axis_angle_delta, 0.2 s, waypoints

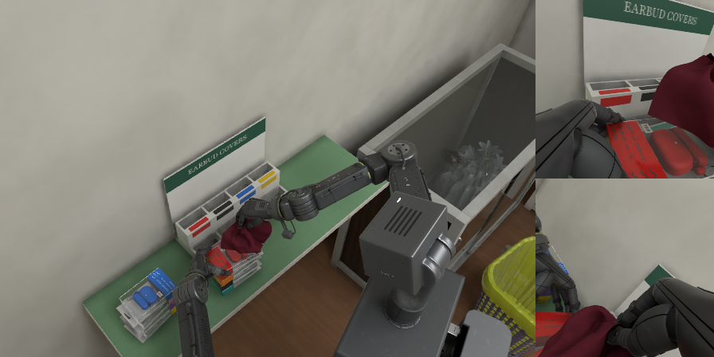R 512 -188 1075, 36 16 -92, 88 25 40, 0, tips 17 34 105, 18 46 107, 4 42 106, -9 34 100, -24 40 92. L 549 -103 968, -30 -68 -67, -91 41 -1, 81, tips 15 9 104, 20 -89 104, 3 -87 105, -10 -88 102, -23 -80 90. Base. Camera 93 479 2207, 30 -57 -76, -87 -49 3

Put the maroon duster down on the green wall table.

right position: -0.1 -0.9 0.1; rotation: 0.44 0.16 -0.88 4.0; thumb: 0.3 4.1 -2.8; index: -0.3 -2.9 -1.6; middle: 0.0 -1.3 -0.8; ring: 0.0 0.0 -0.1
left position: 0.0 0.0 -0.3; rotation: 0.58 0.79 0.20 0.2; gripper: 6.9; thumb: -0.2 -2.2 0.3; index: -0.2 1.3 0.3; middle: 0.0 1.0 0.1; ring: 0.0 0.2 0.0; little: -0.1 0.0 0.0
